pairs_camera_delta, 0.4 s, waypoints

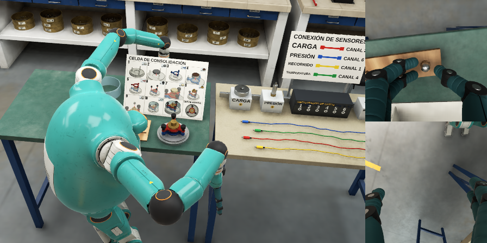R 100 274 1357, -5 75 66, -42 -61 67, 126, tips 0 -75 146, 12 74 147, -12 74 147. L -113 -248 2126, -6 75 66, 97 20 -14, 24, tips 0 21 146, 12 -20 147, -12 -20 147. Base. Camera 1260, 4 -75 -66

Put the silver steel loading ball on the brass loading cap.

R: position x=+0 y=+0 z=+0 index index_x=+0 index_y=+0 index_z=+0 middle middle_x=+0 middle_y=+0 middle_z=+0 | L: position x=+0 y=+7 z=+4 grip=+1 thumb thumb_x=+0 thumb_y=+0 thumb_z=+0 index index_x=+0 index_y=+0 index_z=+0 middle middle_x=+0 middle_y=+0 middle_z=+0
